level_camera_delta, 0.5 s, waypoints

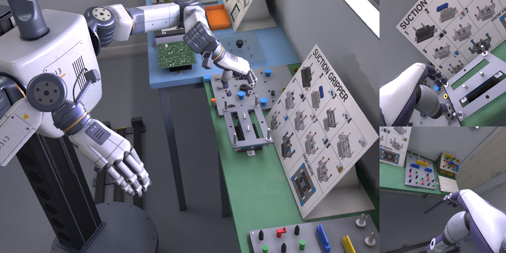R -203 625 605, 0 100 0, 89 0 -45, 96, tips 15 -12 123, 21 106 124, 4 106 125, -13 107 122, -28 104 102. L 75 795 1094, 1 100 1, -100 1 0, 42, tips 15 -18 124, 24 -75 125, 6 -76 125, -10 -40 66, -21 -39 60. Base. Camera 1754, -6 64 76, 100 10 0

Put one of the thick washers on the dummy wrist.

R500501500500500500500t500500500i500500500m500500500r500500500 L469544617500520501489t500496500i500504500m500504500r500500501l500500501 B500500500
